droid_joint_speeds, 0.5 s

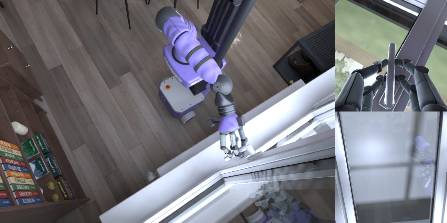R joints -8 36 86 90 -76 28 -79, 319 625 1294, 22 89 -39, -86 -1 -51, 10, tips 19 -12 144, 18 14 146, -18 4 143, -18 -6 144. Torso joints 530. Camera 653 566 2098, -24 -24 -94, -85 53 8

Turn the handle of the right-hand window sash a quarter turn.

[-0.07, -0.24, -0.30, 0.11, -0.80, -0.17, 0.31, 1.00, 0.000, 0.000, 0.000, 0.000, 0.000, 0.000, 0.000, 0.000, 0.000, 0.000, 0.000, 0.000, 0.000]
